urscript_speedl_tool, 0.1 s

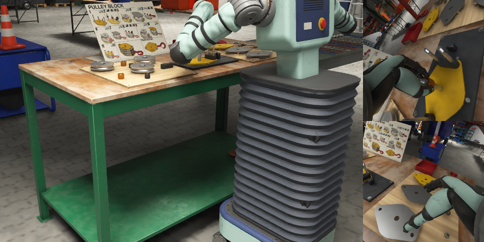R 447 221 2039, -38 85 -36, -69 0 72, 81, tips 13 -10 103, 18 89 104, 3 90 105. L 95 312 1827, -1 100 1, 12 1 -99, 19, tips 12 -23 104, 18 -53 105, 3 -55 104. Base. Camera 1248, 0 35 94, 100 -1 0

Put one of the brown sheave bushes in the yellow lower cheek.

speedl(in_tool([0.000, 0.000, 0.000, 0.00, 0.00, 0.00]), a=5) # right
rq_move(0) # right
set_thumb([0.000, 0.000, 0.000]) # right
set_index([0.000, 0.000, 0.000]) # right
set_middle([0.000, 0.000, 0.000]) # right
speedl(in_tool([0.000, -0.005, 0.095, 0.00, 0.00, 0.00]), a=5) # left
rq_move(242) # left
set_thumb([0.000, 0.000, 0.000]) # left
set_index([0.000, 0.000, 0.000]) # left
set_middle([0.000, 0.000, 0.000]) # left
set_base([0.000, 0.000, 0.00])
